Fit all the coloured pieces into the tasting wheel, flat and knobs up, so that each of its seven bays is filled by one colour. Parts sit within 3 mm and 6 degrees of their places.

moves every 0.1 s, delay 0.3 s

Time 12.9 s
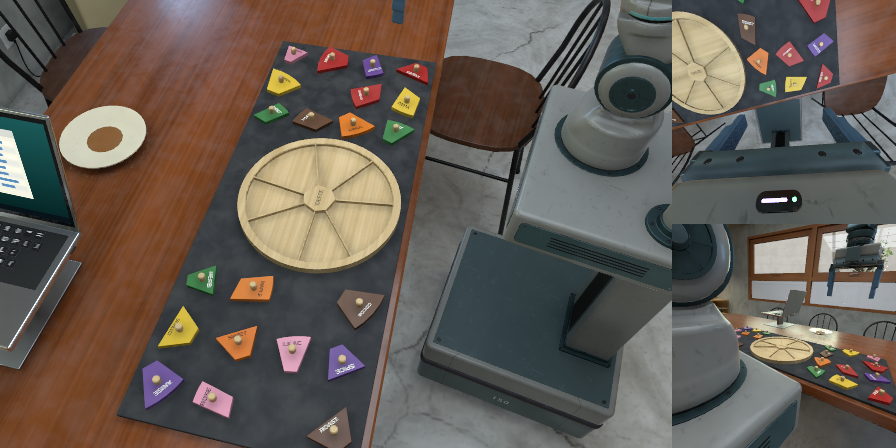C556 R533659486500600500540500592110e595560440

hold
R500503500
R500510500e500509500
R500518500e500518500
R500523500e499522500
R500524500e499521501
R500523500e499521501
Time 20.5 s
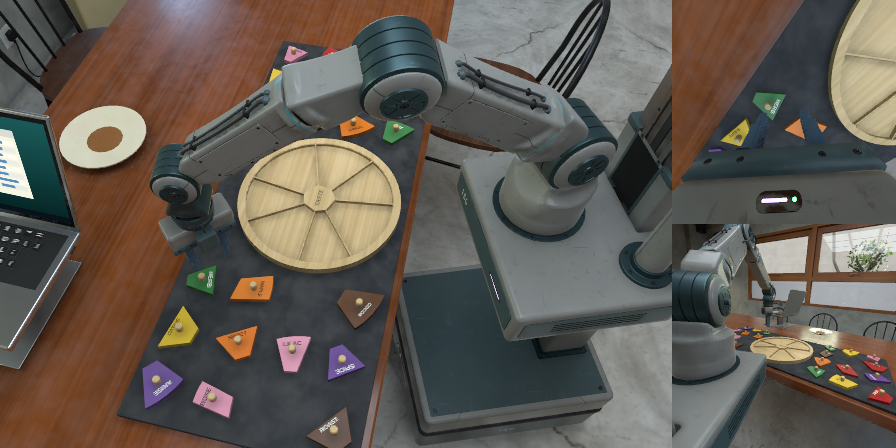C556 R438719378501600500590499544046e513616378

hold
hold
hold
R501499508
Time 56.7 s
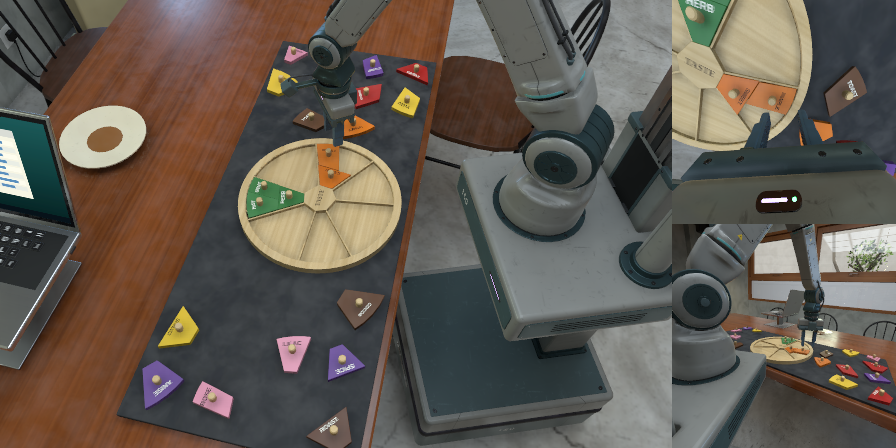C556 R498718459500600500480500598046e543589431

R511501519500541499500
R511501519500541500500
R510501519500541500500
R509503517500537500500
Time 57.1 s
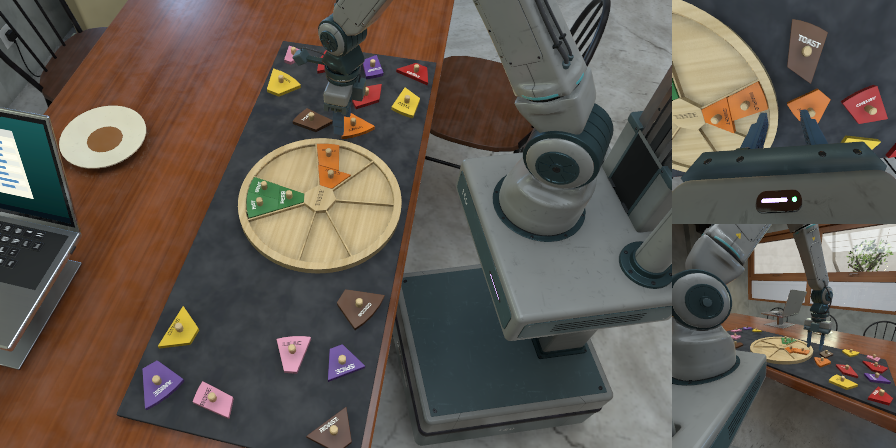C556 R503718467500600500542500591046e541590430

R508506514500531500500
R506510510500522500500
R504512506501514500500
R502509503501507500500
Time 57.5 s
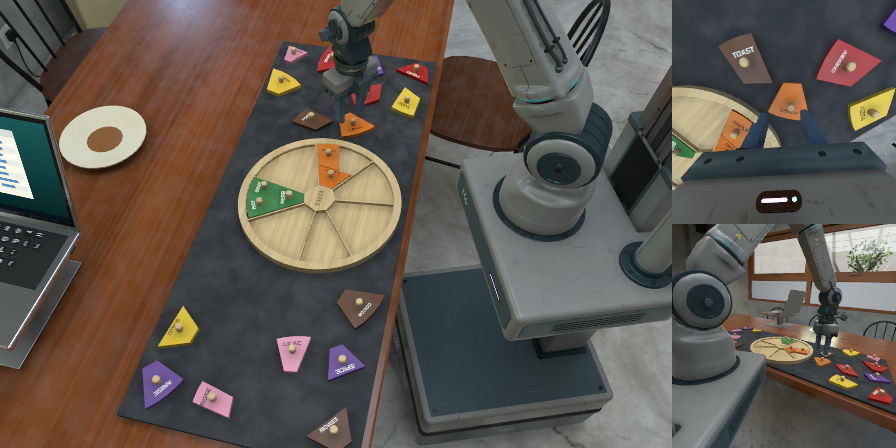C556 R507719474500600500584500555046e539592431

R501503501500502500500
hold
hold
R500508498
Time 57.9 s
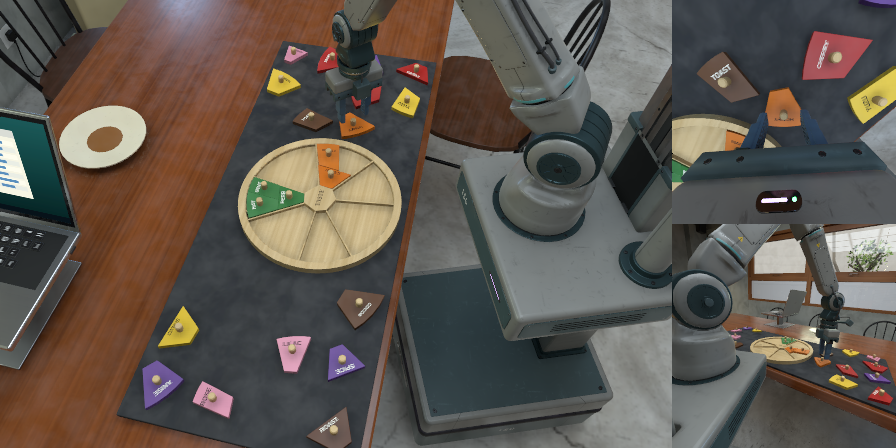C556 R508723476500600500590500543046e537594432

R500515497
R499513498
R499507499500500500460
R500503500500500500460
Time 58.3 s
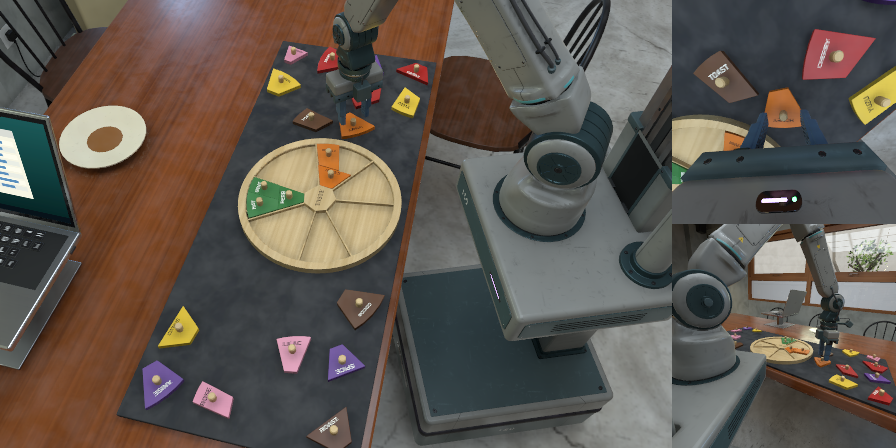C556 R508727475500600500590500543046e535596434

R500501500500500500475
hold
R500498500
R500489500
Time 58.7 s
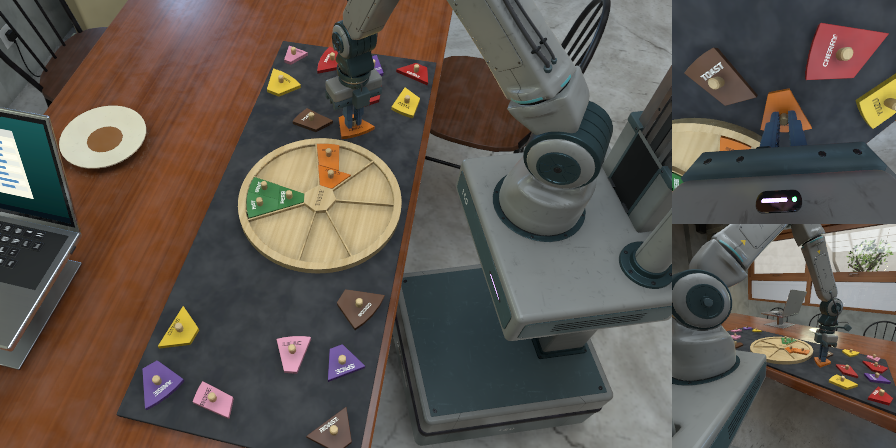C556 R508728475500600500590500543012e534597434

R500480500500499500500
R500477497500494500500
R500480495500487500500
R500485491500478500500
R499489488500471500500
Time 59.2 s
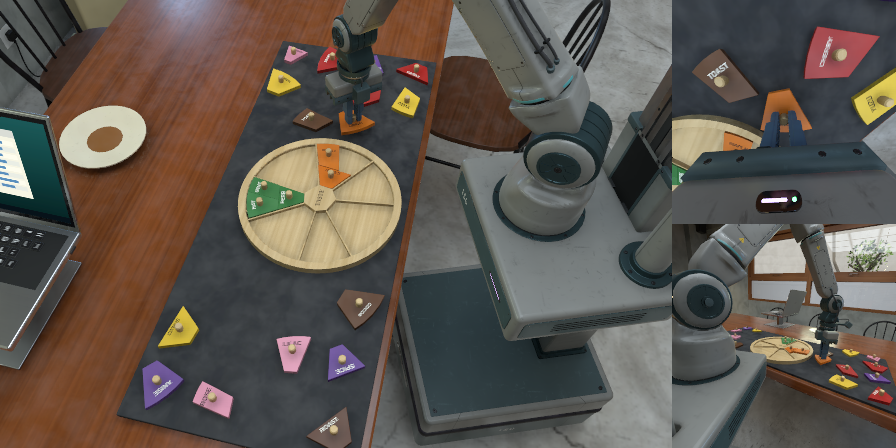C556 R508722475500600500590500545012e538593431

R499494485500465500500
R499498483500461500500
R499499483500460500500
R499499483500460500500
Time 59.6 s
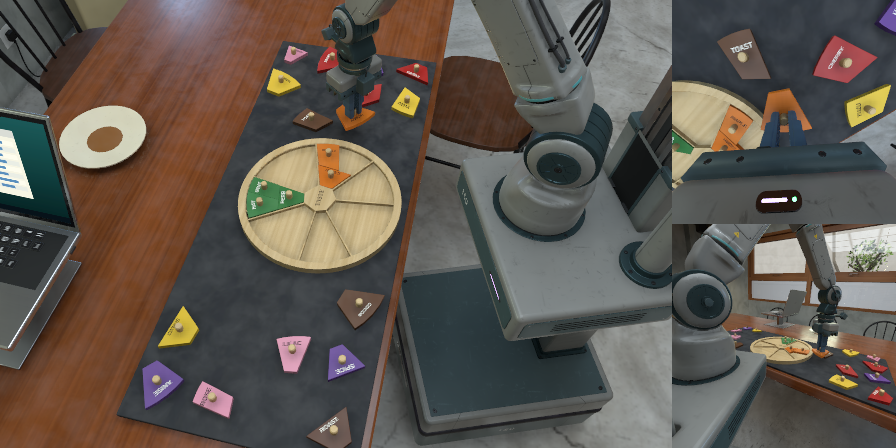C556 R507716471500600500568500574012e543588429

R499500483500460500500
R499500483500460500500
R499500483500460500500
R499500483499460500500
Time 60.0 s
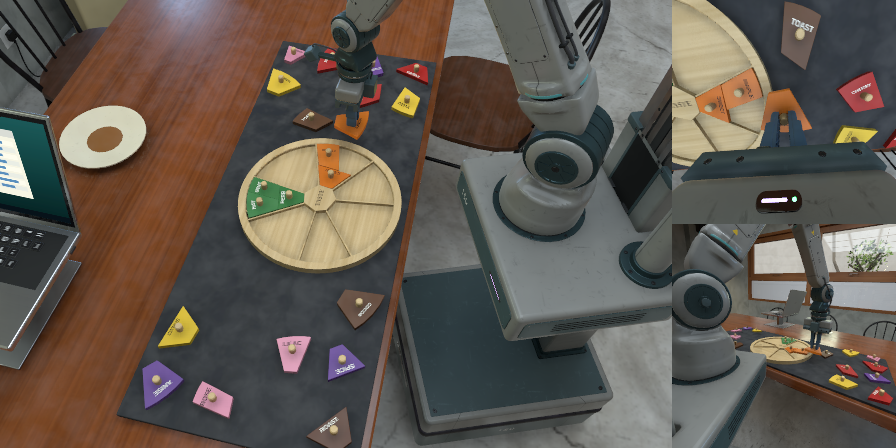C556 R507716463500600500513500599012e547586430

R499500483499460500500
R499500483500461500500
R499502485500465500500
R499503487500470500500
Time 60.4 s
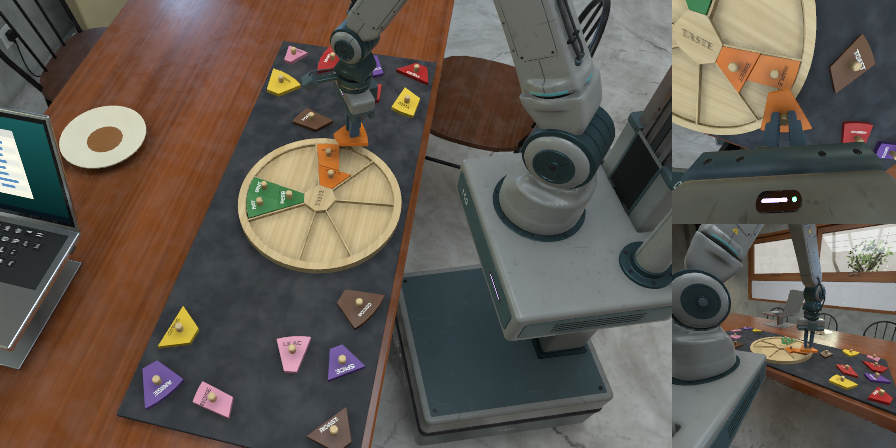C556 R507716455500600500447500585012e550585431

R500505491500478500500
R500506494500487501500
R500504497500494500500
R500501500500498500500
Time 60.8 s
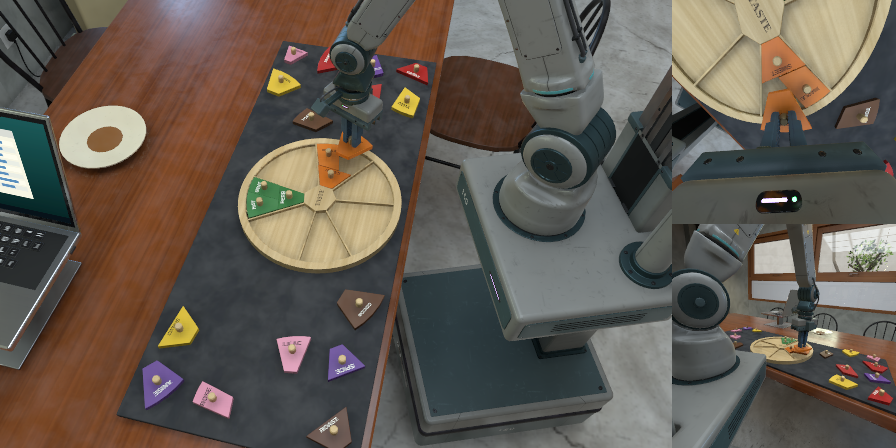C556 R507717450500600500415500553012e551585432

hold
hold
R501506498506500497500
R501512497510500495500
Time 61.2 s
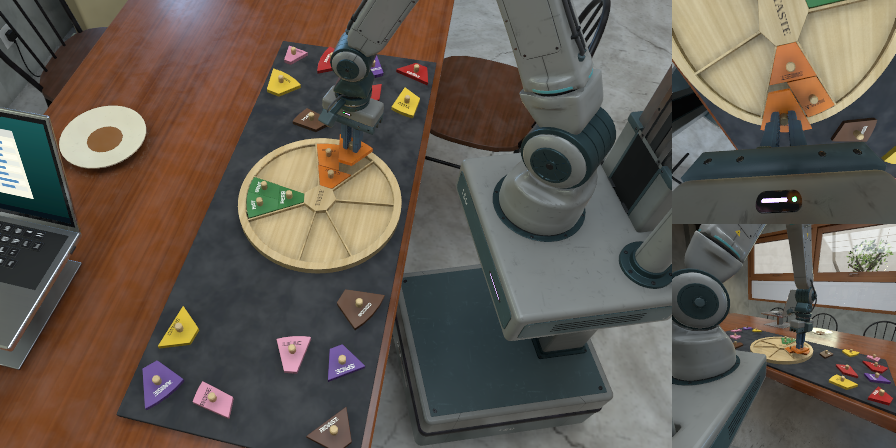C556 R507718449500600500412500548012e550586433

R500513497508500497500
R500511499
R499507498
R497504496499500500500
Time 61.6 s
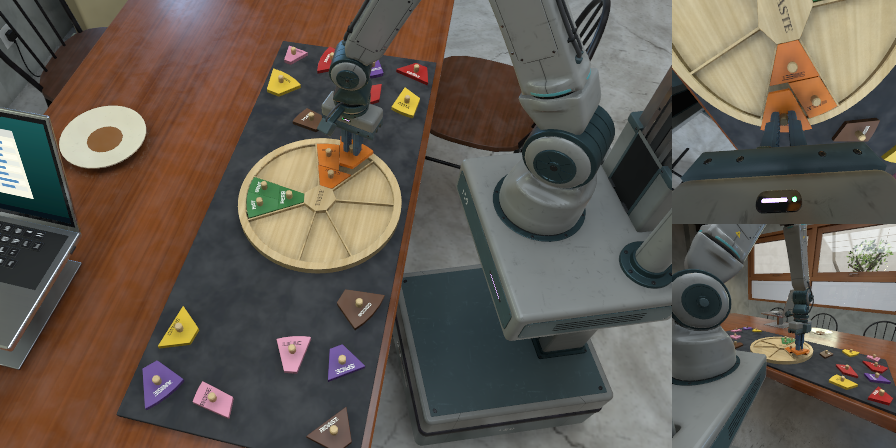C556 R507722448504600509412499548012e543587427

R498504497495500502500
R500507500490500504500
R500506500492500504500
hold
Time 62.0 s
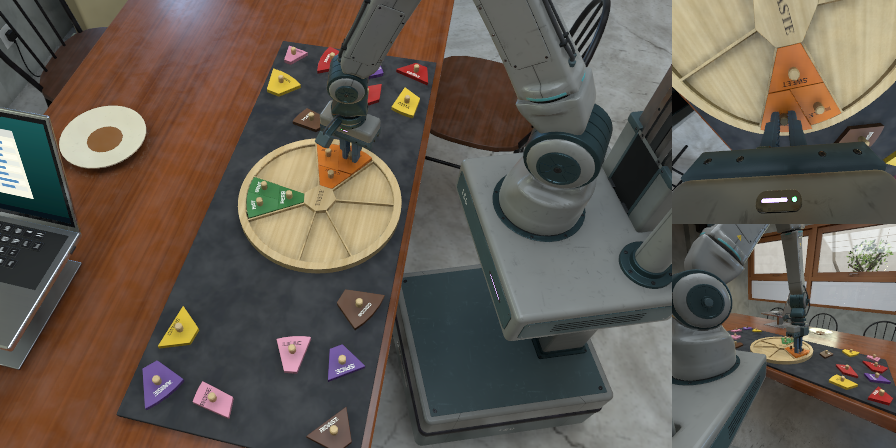C556 R506724447504600509412499548012e542589429

hold
R499501500500500500514
R499501500499500500512
hold
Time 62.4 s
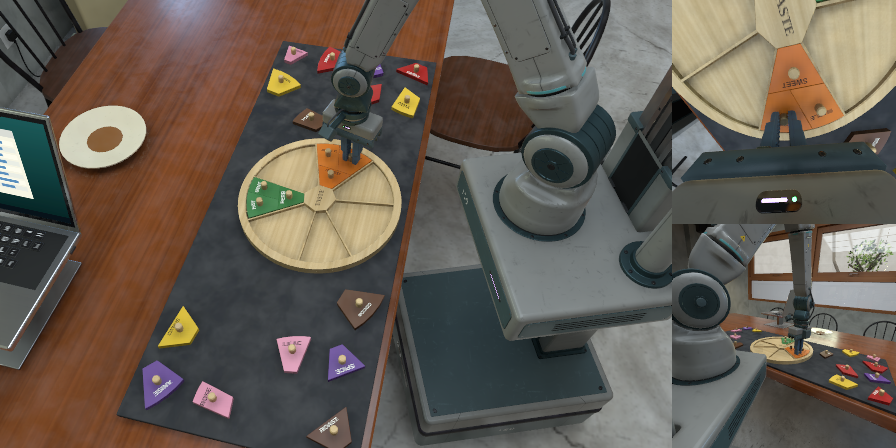C556 R506726447500600501412500548012e544590435

R500499500500500500500
R500497499
R500489500
R501481502
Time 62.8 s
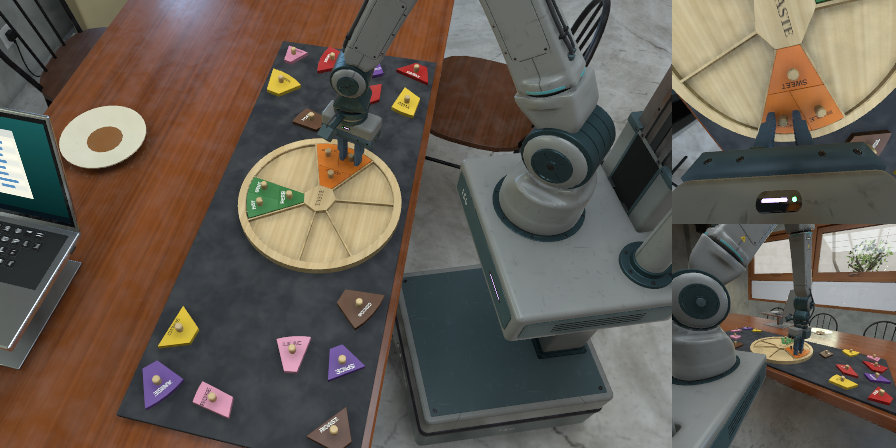C556 R506726447500600500412500548024e544590435

R505482508500502500500e514490494
R510488517500505500508
R516492530500508500500
R522493540500510500510
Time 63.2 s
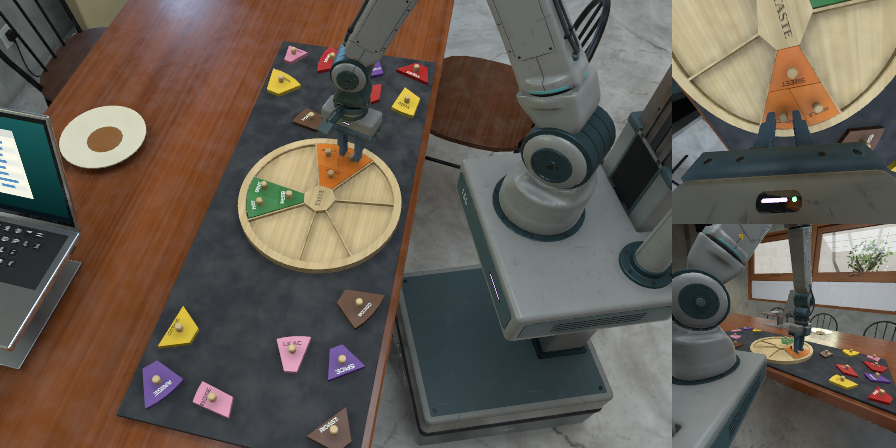C556 R507720449500600500413500549024e549586433

R527495548500512500500
R530497553500513500508
R531499555500514500500
R531500555500514500500
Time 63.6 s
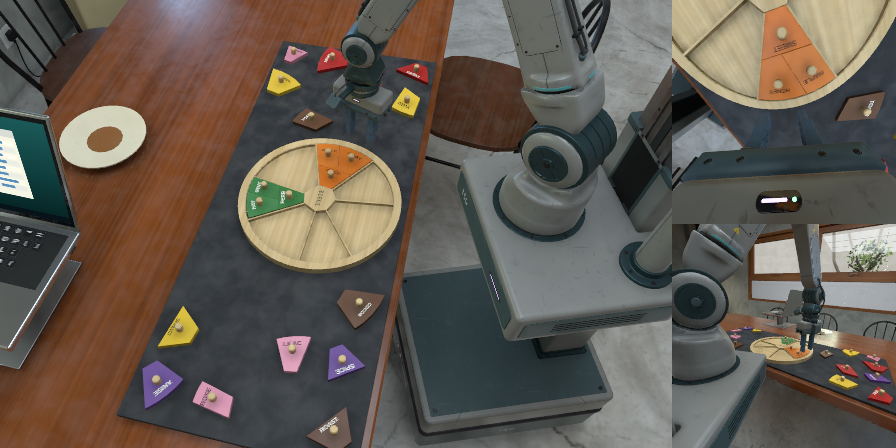C556 R514717462500600500419500559038e556585438

R531500554500514500500
R531501554501514500500
R531502554501514500500
R530503554500514499500
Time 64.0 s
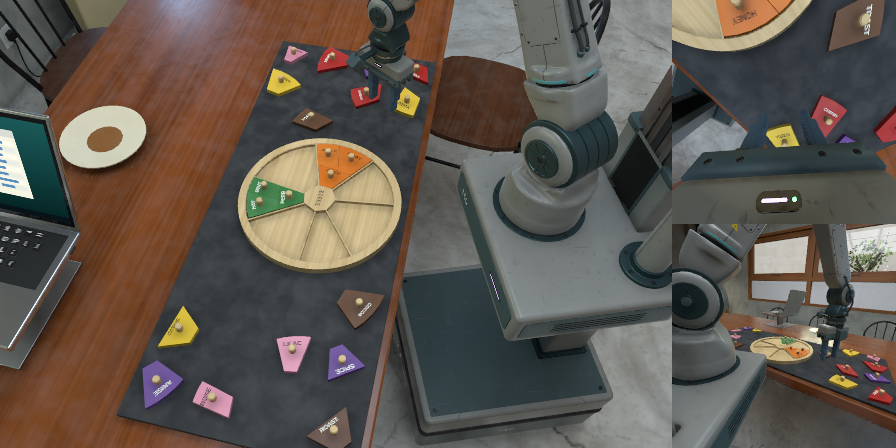C556 R528717486500600499434500575046e563588449

R527505548500513499500
R523508540501511500500
R516511528501508500500
R511513518500505500500
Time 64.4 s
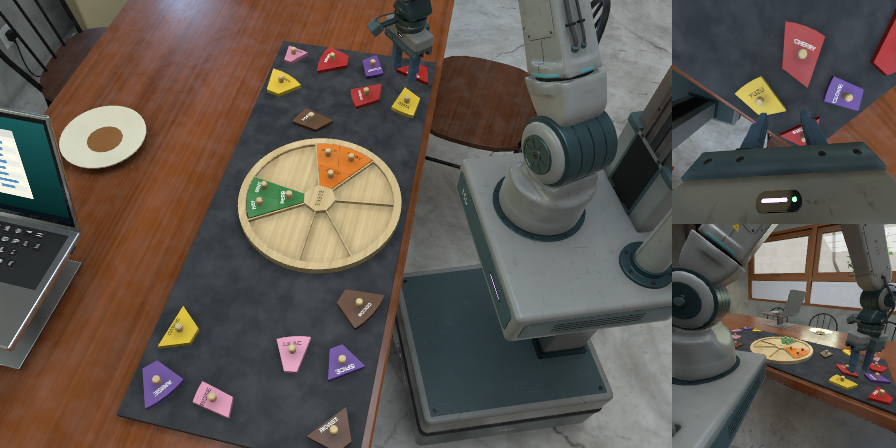C556 R541718509500600499451501587046e567594460

R505509509
hold
hold
hold
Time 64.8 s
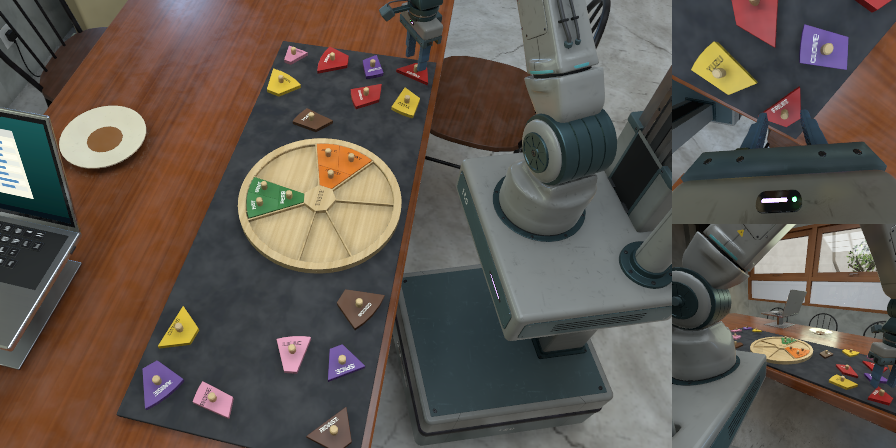C556 R547723521500600499460501592046e569599466

R500508498
R500515496
R500514496
R500508498500500500460
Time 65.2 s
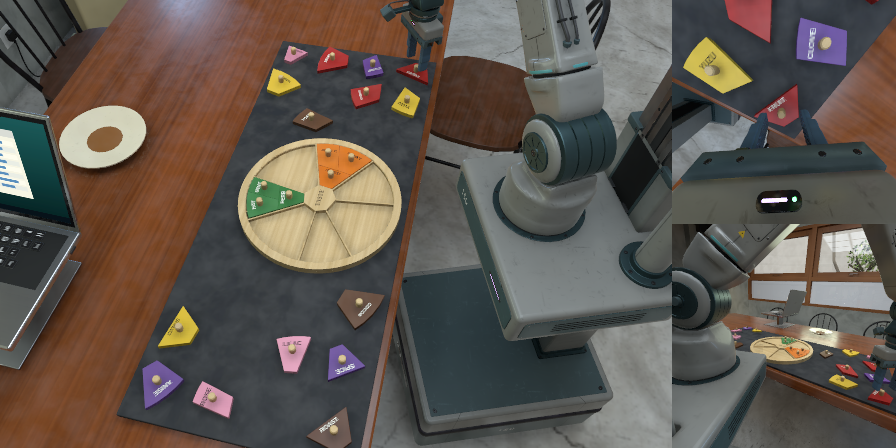C556 R547723521500600500460500592046e568600467

R500503500501500500460
R500501501501500500462
R500500500500500500500
R500498500
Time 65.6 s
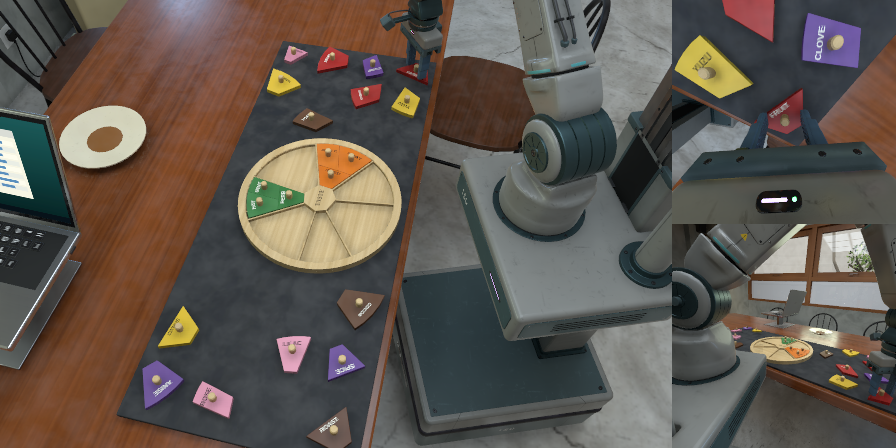C556 R547728519500600500460500592023e568602468

R500489500
R499479499500501500500
R494477493500504500500
R488479485500509500500
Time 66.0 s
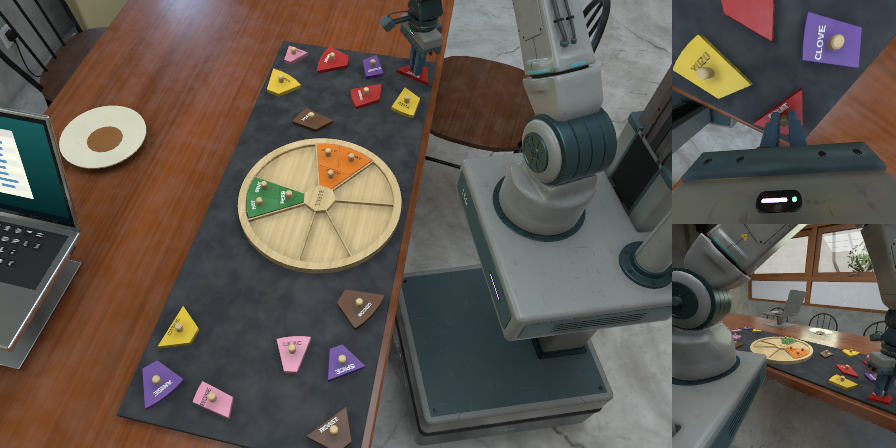C556 R547727519500600500460500592012e568601467

R480483474500517500500
R473488465500523500500
R467493458499527500500
R464496455499530500500
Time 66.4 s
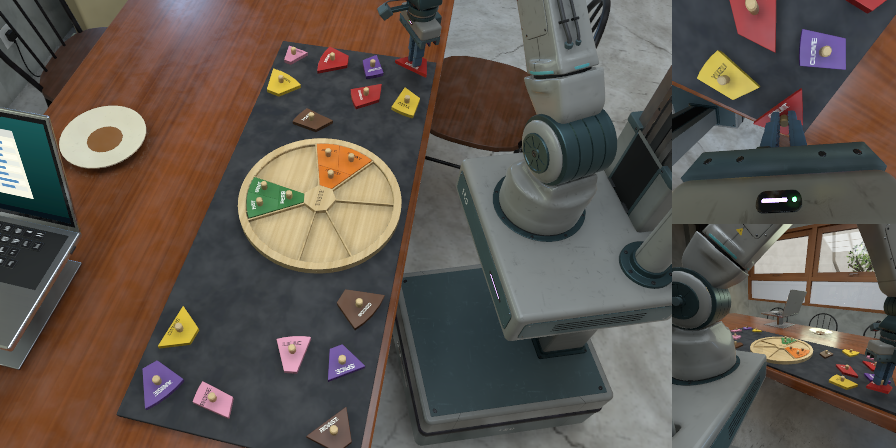C556 R543718515500600500470500595012e566594459

R463497453500531500500
R462498452500531500500
R462499453499531500500
R463499453499531500500
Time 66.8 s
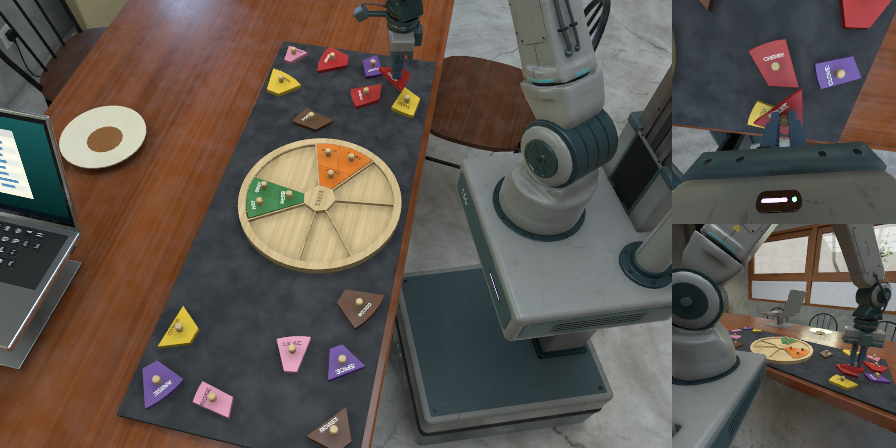C556 R529715496500600500512500599012e555589445

R463500453499531500500
R462500452500531500500
R462501452500531500500
R463502452500531500500
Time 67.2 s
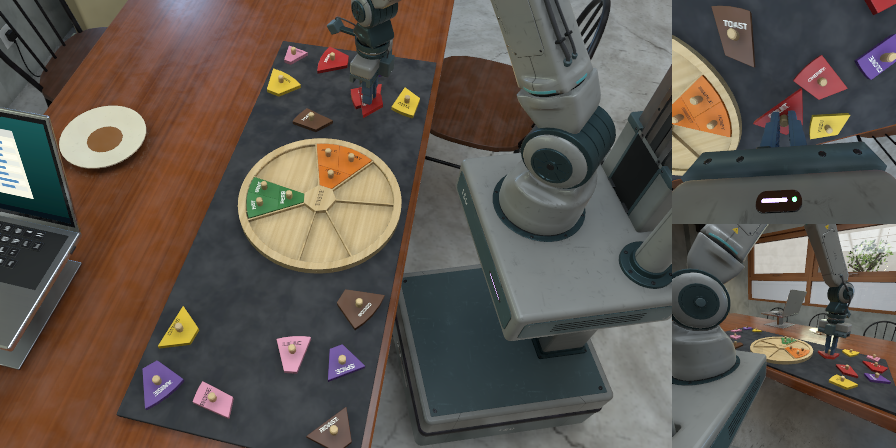C556 R511715473500600500560500580012e546588431

R463502453499531500500
R463503454500530500500
R467504459500527500500
R472504465500523501500
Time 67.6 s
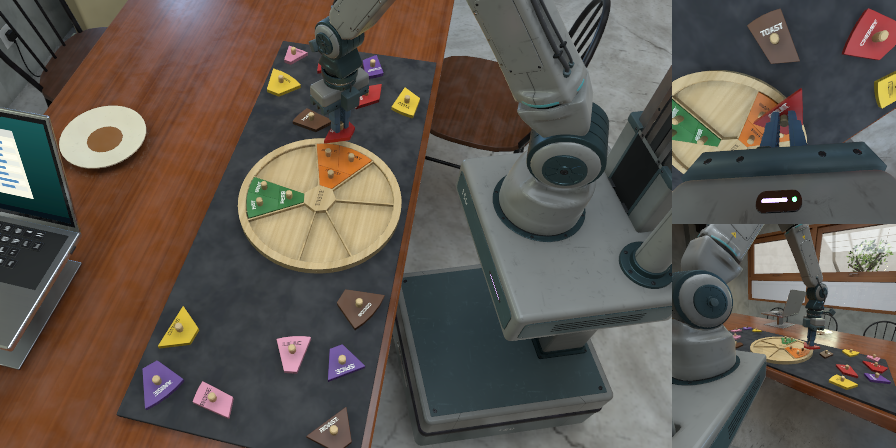C556 R496715454500600500587500549012e536589416

R480506475500517501500
R488506484500511500500
R494504493
hold
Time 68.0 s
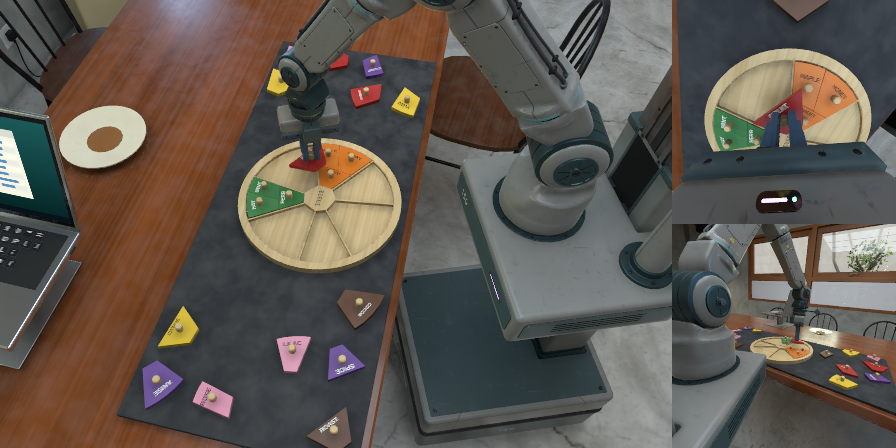C556 R483717438500600500599500513012e530593404

R500500500500501501500
hold
R500500500500500500500
R500501500
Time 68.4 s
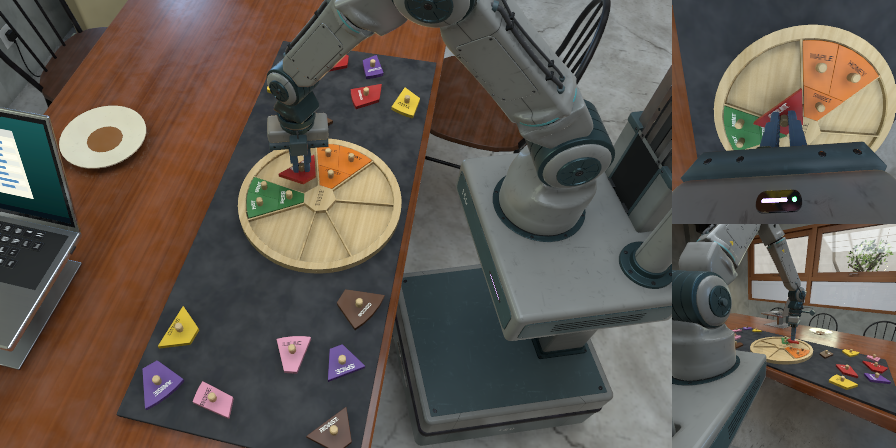C556 R481718435500600500600500506012e529594403

R501507500
R501514501
R500516501
R501512499
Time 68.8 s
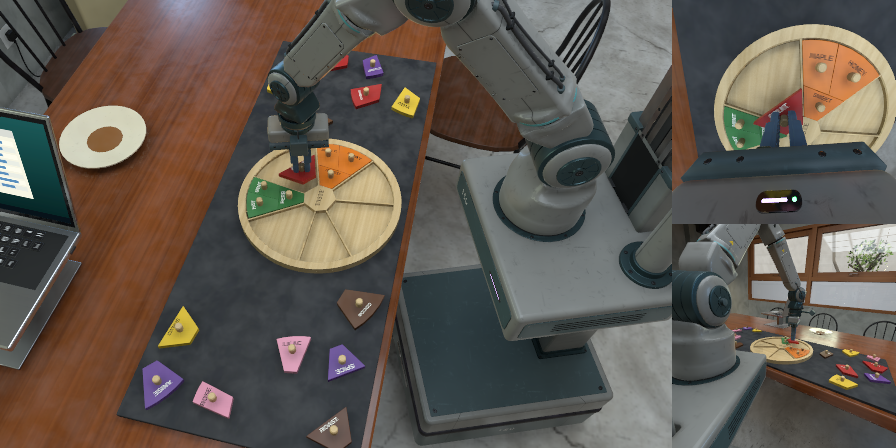C556 R481719435500600500600500506012e528594403

R502508497
R502505497
R502503498
hold
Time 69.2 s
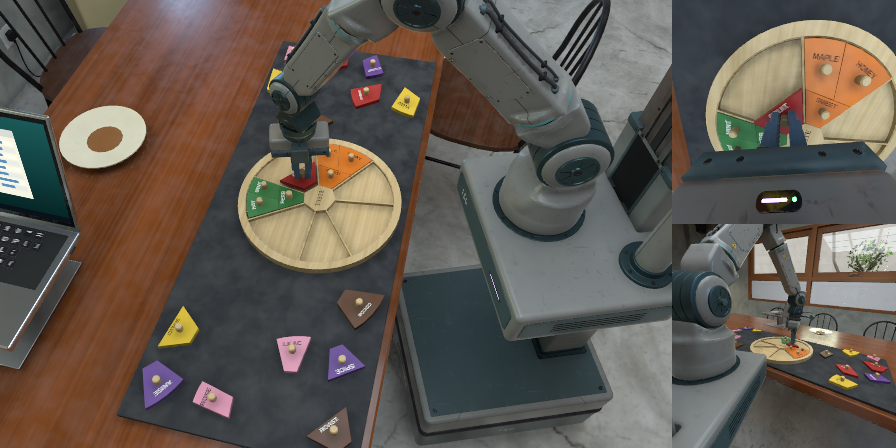C556 R481725434500600500600500506012e525597404

R501501498
R501501498499500499515
R501500498499500499512
hold
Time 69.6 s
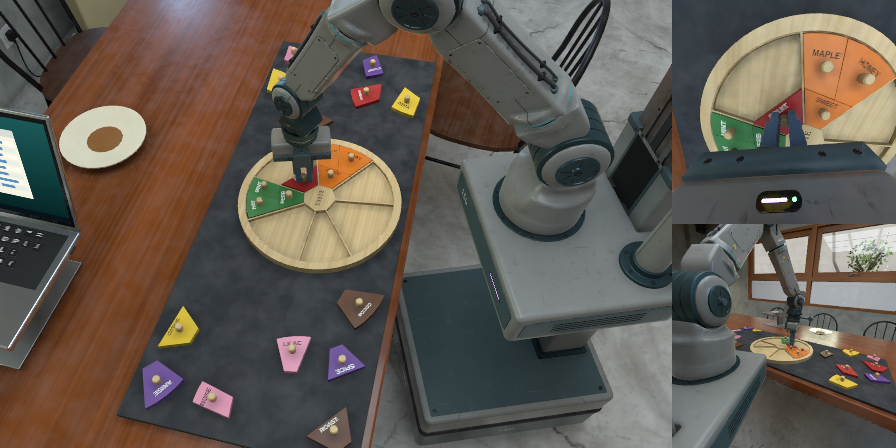C556 R481726434500600501600500506012e525597404

hold
R500498501
R500490501
R501481501
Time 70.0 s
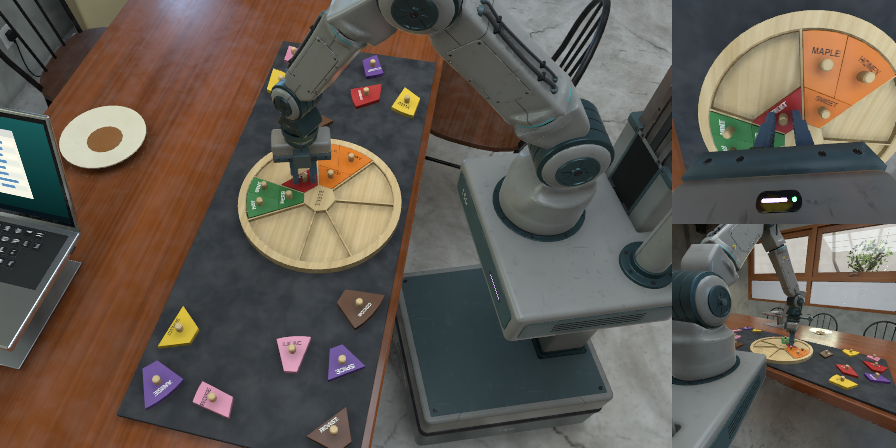C556 R482726433500600500600500506024e525597404

R504482507500497500500
R508488515500493500508
R514493527500489500500
R519494536500485500510
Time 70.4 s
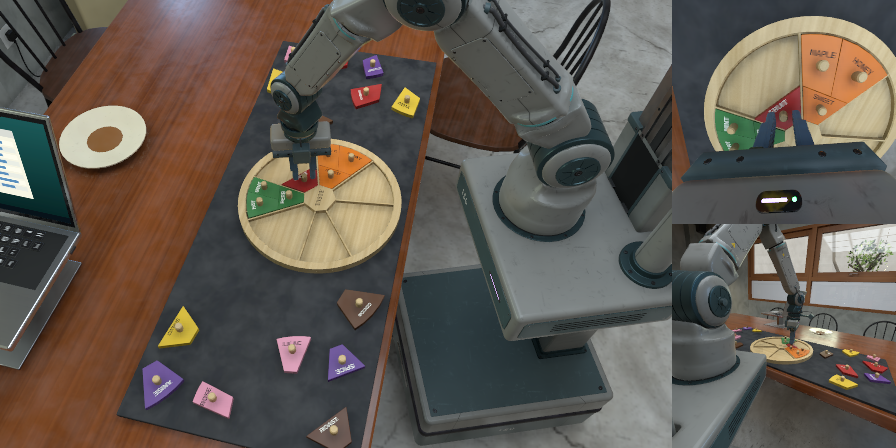C556 R482721434500600500600500506024e528594403

R522495544500481500500
R524497548500479500508
R526498549500478500500
R526499550500479500500
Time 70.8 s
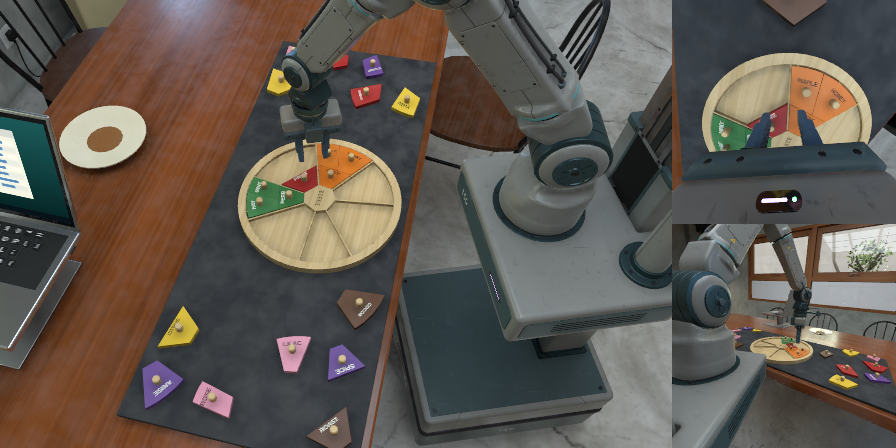C556 R490717450500600500596500529039e533591414

R526500550500479500500
R525501549500478500500
R526502549500478500500
R525503549501479500500
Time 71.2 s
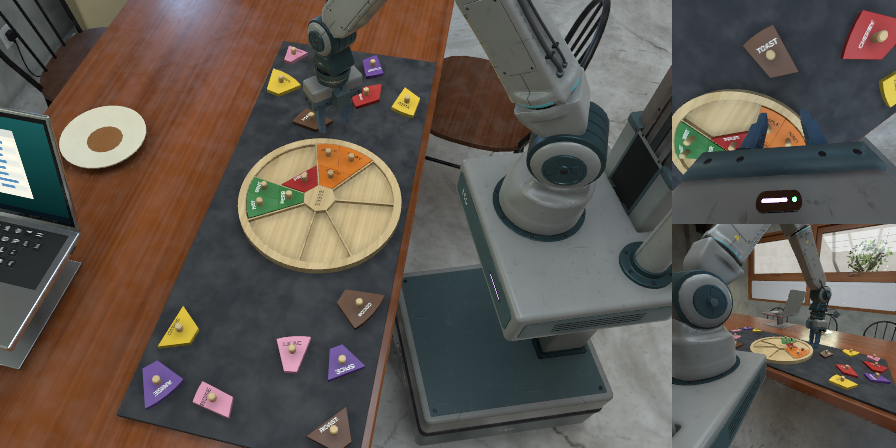C556 R500717469500600500584500555047e538591429

R523505544501481500500
R519507536500484500500
R514511526500489500500
R508513516500493500500
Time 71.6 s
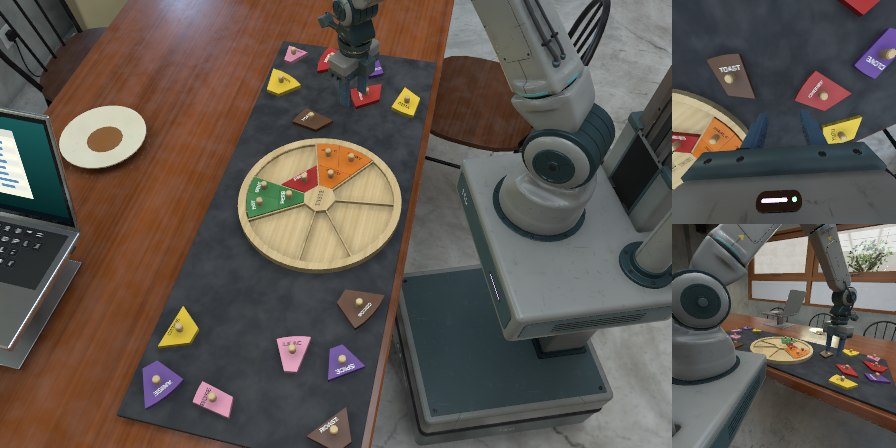C556 R510718490500600500562500579047e544594443

R504509507
R501502503501499500500
hold
hold
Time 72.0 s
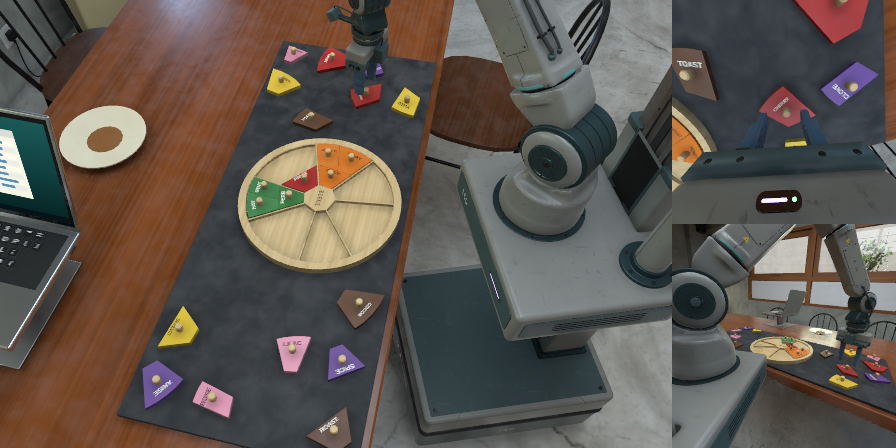C556 R516722500500600499549501587047e545598451

R500509499
R500516498
R500514498
R500507499500500500460
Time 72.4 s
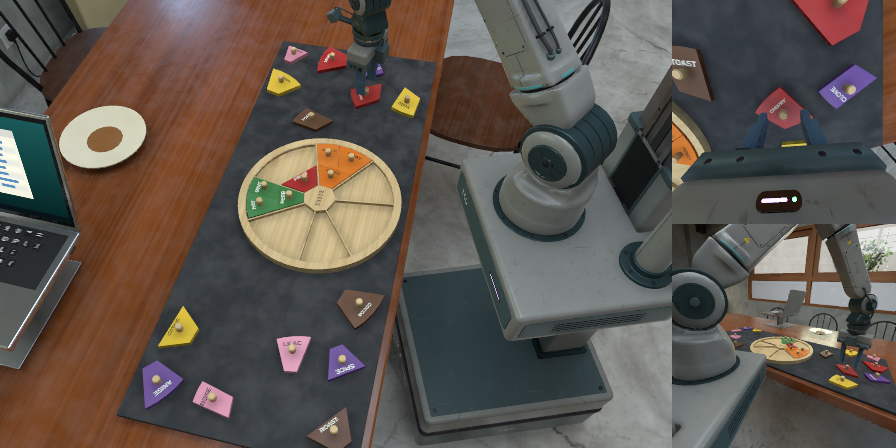C556 R516723501500600500549500587047e544599451

R501503499500500500460
R500501500500500500474
hold
R500498500
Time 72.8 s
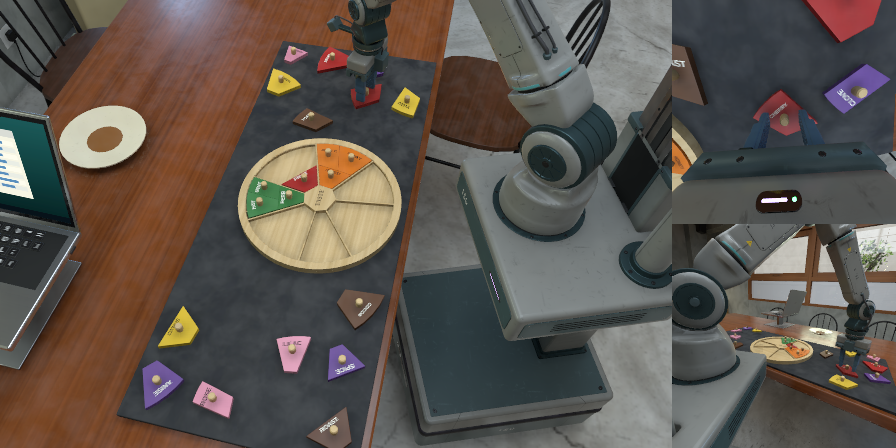C556 R516728500500600500549500587012e543601453

R500489500
R499480499
R495477493500503500500
R488479486500506500500
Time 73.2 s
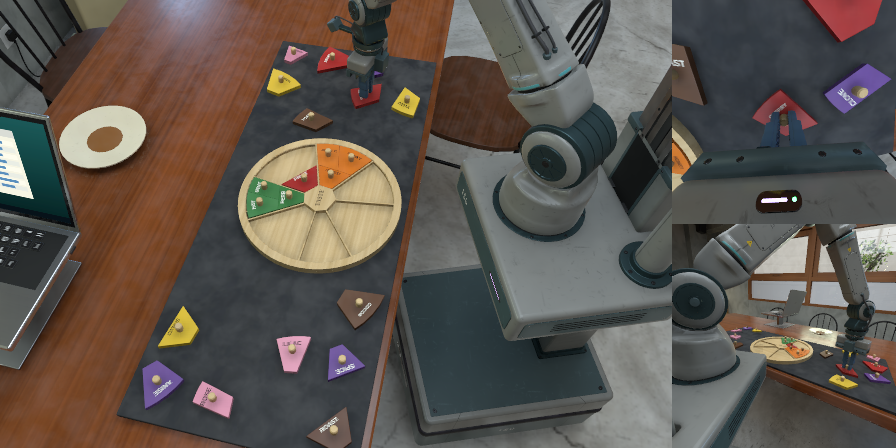C556 R516726500500600500549500587012e544600452

R480483477500509500500
R474487468500512500500
R467492461500515500500
R464496458500517500500
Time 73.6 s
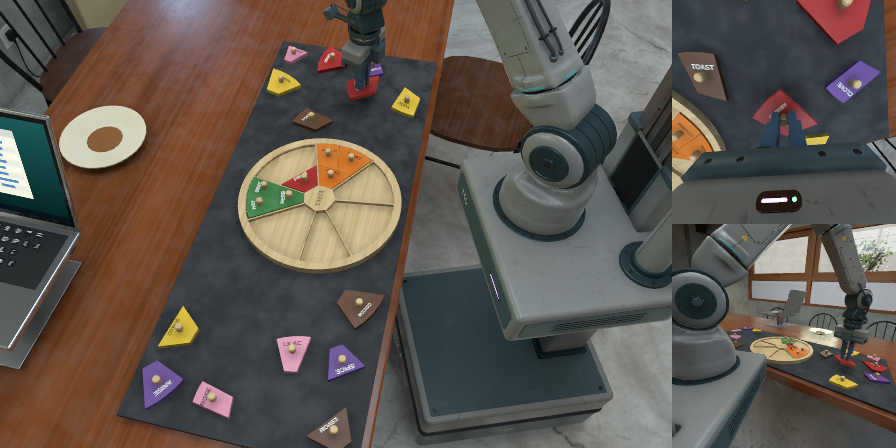C556 R510717492500600500558500582012e544595444

R463498456499517500500
R463499456499517500500
R463500456500517500500
R463501456500517500500
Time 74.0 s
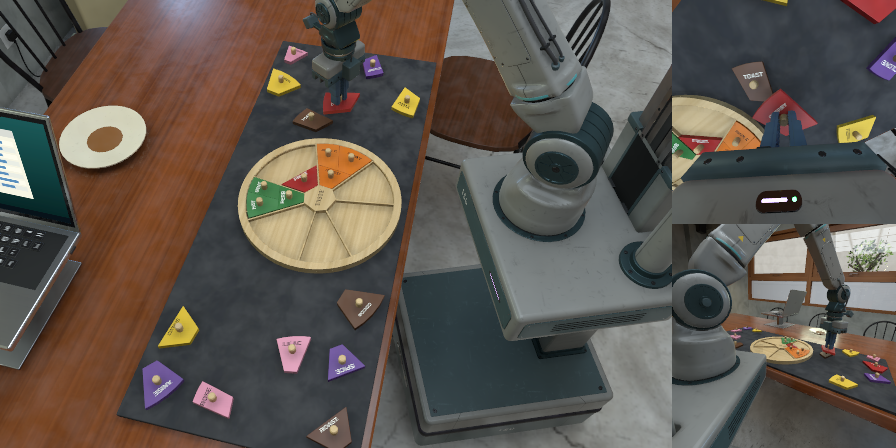C556 R494715473500600500576500565012e537593431

R463502456500517500500
R464503457500517500500
R468504462500515501500
R474505468500512501500
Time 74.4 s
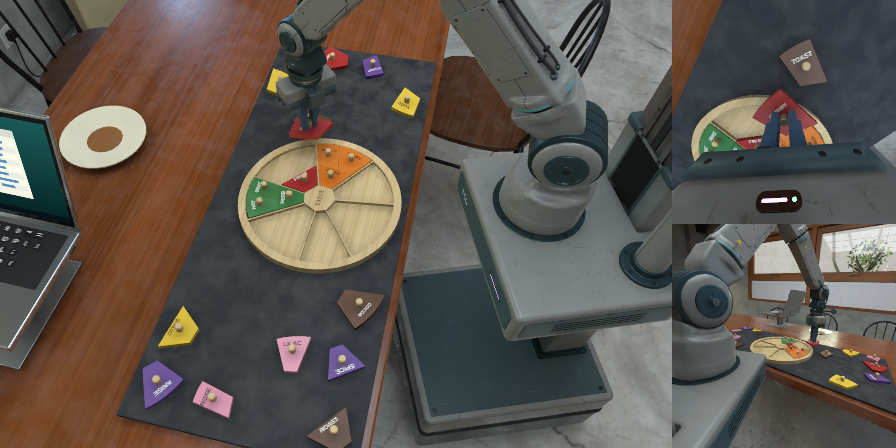C556 R480715457500600500589500546012e529595418

R481506477500509500500
R487506485500506500500
R494504493
hold
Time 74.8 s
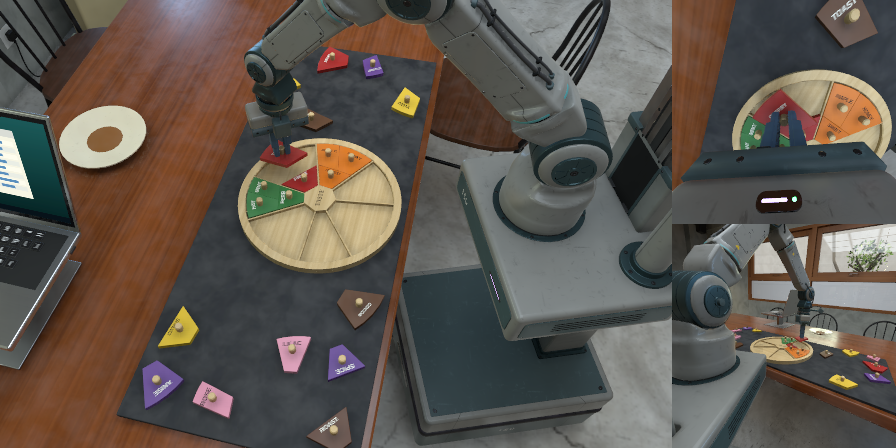C556 R468717442500600500596500528012e523599408

hold
hold
R501506500505500503500
R501511500509500506500
R501512499507500505500
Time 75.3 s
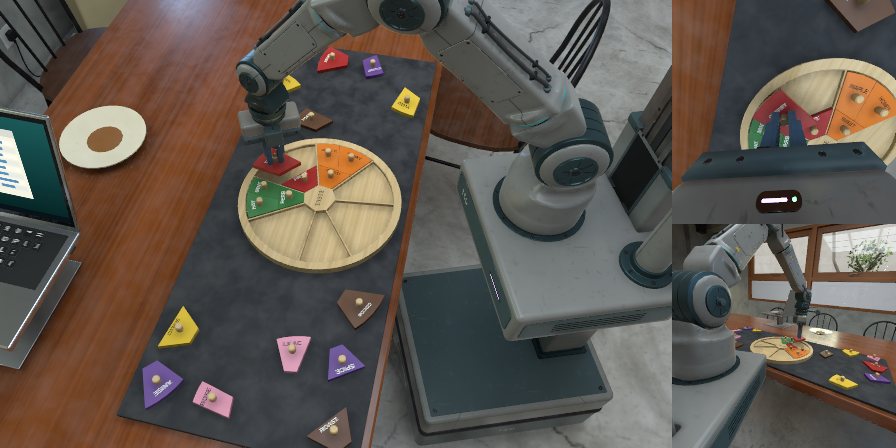C556 R467718441500600500597500526012e522600407

R501510500
R503507499
R503503497499500500500
R500504497495500497500
